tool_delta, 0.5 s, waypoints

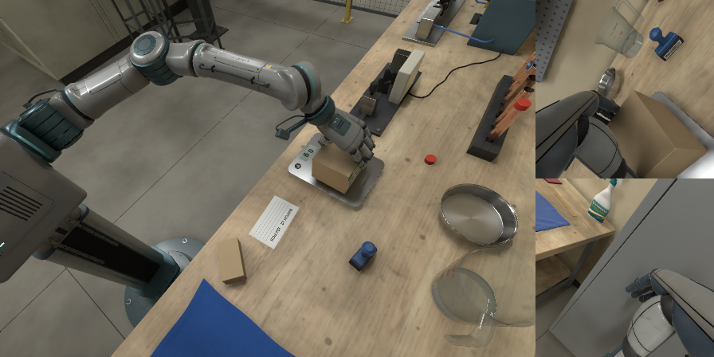R -586 425 -395, 0 100 0, 88 0 -47, 93, tips 15 -10 122, 21 103 119, 4 105 123, -13 105 119, -28 101 98. L 130 522 387, 19 95 24, -78 0 62, 93, tips 14 11 121, 21 -102 120, 4 -95 123, -12 -96 120, -28 -96 101. Camera 621, -9 84 53, 99 11 0

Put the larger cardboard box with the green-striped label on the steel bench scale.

R500499500 L504501512500499500487t499458499i499526504m500512500r500507501l500500500
